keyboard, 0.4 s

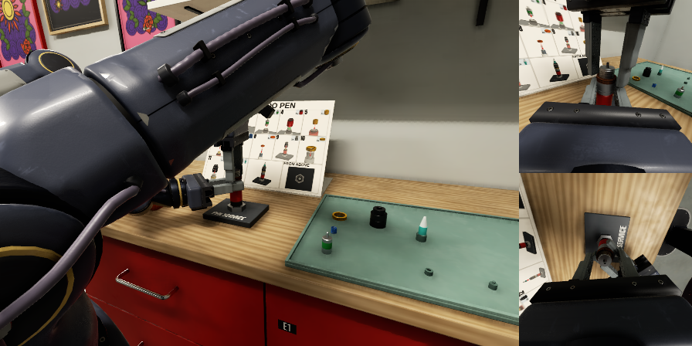R -65 178 604, 0 100 0, -25 0 -97, 47. L -62 206 606, 92 0 39, 39 0 -92, 29. Base. Camera 288, -1 29 96, 100 3 0

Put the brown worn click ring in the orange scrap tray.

R> d2 f2 w1 L> x28
